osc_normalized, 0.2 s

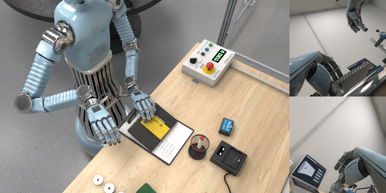R 519 -370 203, 64 -30 -71, 64 -30 71, 71, tips 16 46 128, 24 133 127, 6 133 127, -11 133 122, -27 136 107. L 508 -148 45, 68 -42 -60, -52 31 -80, 37, tips 17 -62 126, 25 -115 127, 6 -115 127, -11 -116 122, -27 -117 107. Camera 932 -712 1189, -35 47 -81, 81 59 -1

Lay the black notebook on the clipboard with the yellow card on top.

[0.000, 0.000, 0.000, 0.000, 0.000, 0.000, -0.31, 0.000, 0.000, 0.000, 0.000, 0.000, 0.000, 0.000, 0.000, 0.000, 0.000, 0.000, 0.000, 0.000, 0.000, 0.000, -0.003, -0.026, 0.030, 0.061, 0.080, 0.000, 0.22, -0.004, 0.034, 0.000, 0.000, -0.019, -0.001, 0.001, -0.024, 0.000, 0.000, -0.018, 0.000, -0.001, -0.021, 0.002]
